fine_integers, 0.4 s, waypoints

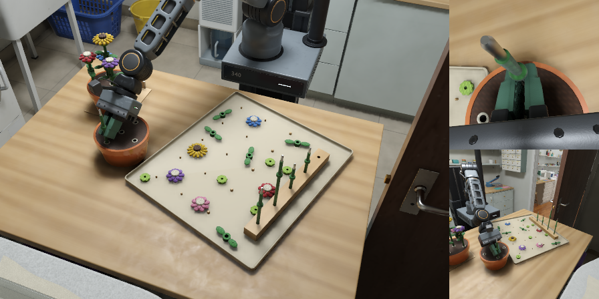R 692 -228 101, 76 -12 -64, -15 -99 1, 6. Base. Camera 1383 331 898, -66 -23 -71, -34 94 2
69205,-22824,10149,27724,-2068,13067,641,0,0,0

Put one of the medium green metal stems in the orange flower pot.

67082,-25405,10186,27454,-2847,12964,0,7,0,10
